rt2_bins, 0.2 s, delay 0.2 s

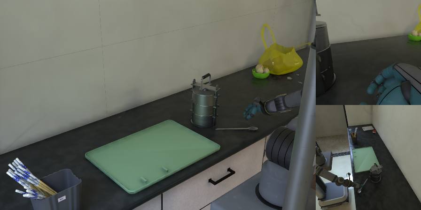R 489 -380 68, 54 42 -73, 65 -76 3, 9, tips 15 24 90, 15 55 91, 5 36 62. Base. Camera -385 852 819, 69 -58 -43, -65 -76 -1

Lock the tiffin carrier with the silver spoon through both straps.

0 128 127 127 127 130 130 225 128 128 128 128 128 128 128 128 128 128 128 128
